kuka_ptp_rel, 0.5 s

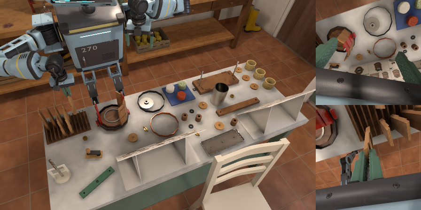R joints 115 57 -88 130 96 -93 -103, 372 -233 225, 0 0 -100, -8 -100 0, 6. L joints 143 44 -83 113 -56 106 -134, 361 186 430, 0 0 -100, 49 87 0, 110. Torso joints 457. Base. Camera 1258 -109 1094, -57 26 -78, 39 92 3

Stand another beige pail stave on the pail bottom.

R: PTP_REL {A1 2.51, A2 -16.97, A3 -1.54, A4 -3.57, A5 1.93, A6 2.50, A7 59.56}
R: GRIP(0.0)
L: PTP_REL {A1 0.31, A2 -0.09, A3 0.16, A4 -0.02, A5 0.20, A6 0.14, A7 0.17}
SET_torso({t1 -1.1})
